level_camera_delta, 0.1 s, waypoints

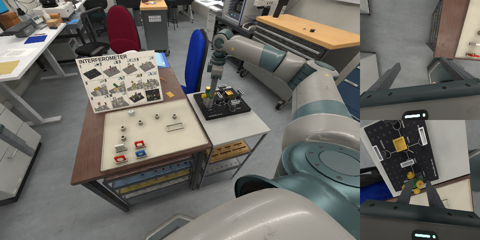R 175 464 624, 0 100 0, -19 0 -98, 39. L -541 401 191, 0 100 0, 87 0 50, 128. Camera 1339, 0 74 67, 100 0 0

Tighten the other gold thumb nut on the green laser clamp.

R500500500500478500500 L499500500500500500500
